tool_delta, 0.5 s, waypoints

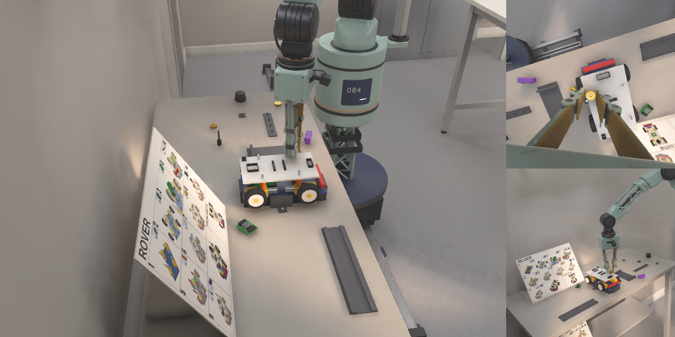R 93 674 1048, 0 100 0, -32 0 -95, 29. Base. Camera 798, -2 58 81, 100 3 0

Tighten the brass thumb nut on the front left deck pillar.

R500500500500500407500
